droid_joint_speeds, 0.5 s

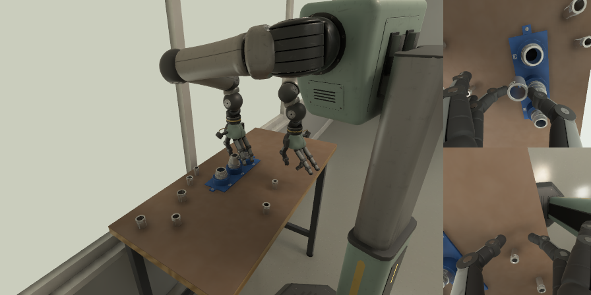R joints 77 23 -119 125 -68 -28 10, 284 -98 86, -2 0 -100, -100 0 2, 38, tips 0 -29 145, 23 103 129, 0 27 146, -23 103 129. L joints 83 21 -107 100 -73 -9 -11, 455 76 133, -2 1 -100, 100 1 -2, 30, tips 0 25 145, 23 -82 143, 0 -22 146, -23 -78 145. Torso joints 932. Base. Camera -272 716 645, 71 -55 -44, -63 -77 -5

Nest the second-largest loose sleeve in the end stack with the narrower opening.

[0.00, 0.00, 0.00, 0.00, 0.00, 0.00, 0.00, 0.70, 0.000, 0.000, 0.000, 0.000, 0.000, 0.000, 0.000, 0.000, 0.000, 0.000, 0.000, 0.000, 0.10, -0.67, -0.07, -0.85, 0.05, 0.35, -0.13, 0.88, 0.000, 0.000, 0.000, 0.000, 0.003, 0.000, 0.000, 0.000, 0.000, 0.000, 0.000, 0.000, 0.000, 0.000, 0.000, 0.000]
